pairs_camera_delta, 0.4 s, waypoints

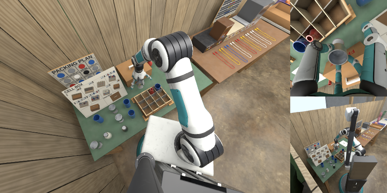R -47 -132 940, 0 42 91, -51 -78 36, 49, tips 0 -32 146, 89 -29 145, 19 25 147, -20 27 146, -95 -31 143. Base. Camera 965, 0 -43 -90

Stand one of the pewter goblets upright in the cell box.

position x=+49 y=+59 z=-37 rotation rx=-0.4 ry=+1.7 rz=+3.9 grip=-15 thumb thumb_x=+0 thumb_y=+13 thumb_z=-5 index index_x=+0 index_y=+0 index_z=+0 middle middle_x=-8 middle_y=-11 middle_z=-5 ring ring_x=+8 ring_y=-9 ring_z=-4 little little_x=+0 little_y=+0 little_z=+0
